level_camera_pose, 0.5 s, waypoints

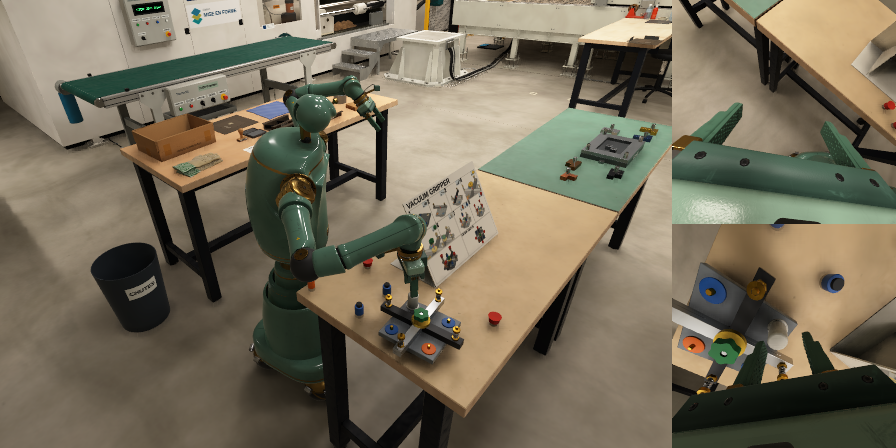R 181 836 935, 8 100 4, -15 -2 99, 50. L 168 676 1855, 60 79 -15, -25 0 -97, 110. Base. Camera 953, -2 55 84, 100 5 0
R545709484508600504485498599050 L542669714560579485475500403110 B500500500

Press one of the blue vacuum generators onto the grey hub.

R542708488515599508429505570050
